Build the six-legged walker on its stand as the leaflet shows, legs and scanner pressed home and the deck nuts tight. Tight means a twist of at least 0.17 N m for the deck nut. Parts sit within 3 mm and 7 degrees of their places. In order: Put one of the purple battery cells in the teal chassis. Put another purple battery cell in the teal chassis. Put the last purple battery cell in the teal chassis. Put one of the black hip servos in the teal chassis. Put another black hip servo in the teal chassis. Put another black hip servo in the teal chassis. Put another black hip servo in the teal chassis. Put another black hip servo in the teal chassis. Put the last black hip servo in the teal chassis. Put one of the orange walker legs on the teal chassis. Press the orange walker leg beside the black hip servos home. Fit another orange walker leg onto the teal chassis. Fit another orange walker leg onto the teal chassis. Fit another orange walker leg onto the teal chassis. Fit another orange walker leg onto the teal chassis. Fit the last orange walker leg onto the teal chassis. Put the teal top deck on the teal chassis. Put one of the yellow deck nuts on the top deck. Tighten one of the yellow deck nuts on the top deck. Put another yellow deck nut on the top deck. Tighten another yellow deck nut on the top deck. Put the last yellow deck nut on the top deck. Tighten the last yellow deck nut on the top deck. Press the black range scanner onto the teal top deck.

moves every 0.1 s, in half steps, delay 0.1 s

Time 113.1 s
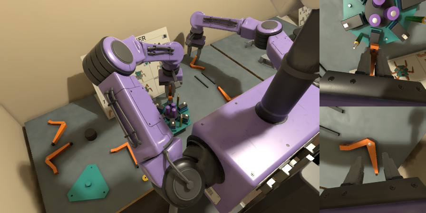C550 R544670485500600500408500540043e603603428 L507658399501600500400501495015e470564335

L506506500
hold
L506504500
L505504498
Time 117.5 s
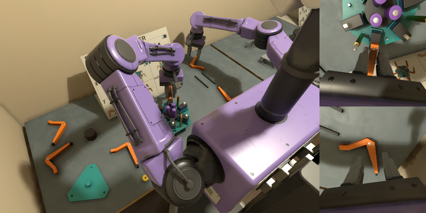C550 R544671485500600500408500540043e603603428 L507659400500600500400500495021e471563336

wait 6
L500502500
L500504500
L499510502
L500514500
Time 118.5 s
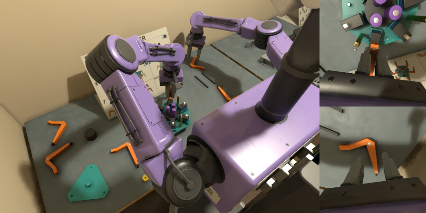C550 R544671485500600500408500540043e603603428 L507659400499600501400499495015e471563336

L500518500
L500524500
L500528500
L500532500
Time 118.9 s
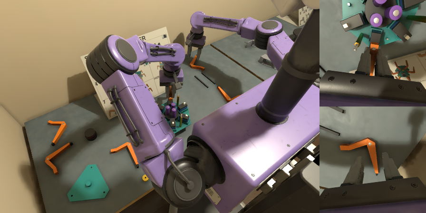C550 R544670485500600500408500540043e603603428 L507659400499600501400499495015e472563336

L499500504
hold
hold
hold
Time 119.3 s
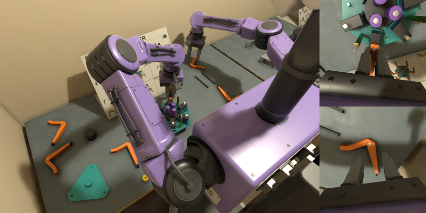C550 R544671485500600500408500540043e603603428 L507659400499600501400499495015e472563336

hold
hold
R502524501 L499502502500500500511
R503544499 L499498502
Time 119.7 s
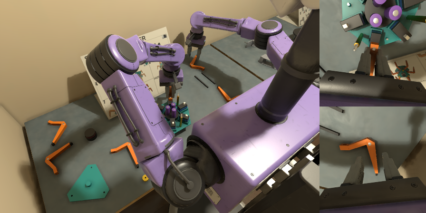C550 R544670485500600500408500540043e603603428 L507659400499600501400499495015e472563336

R503556499 L500478500
R500550500 L500454500
R500534500 L501432498
R501520498 L501426498e498476476
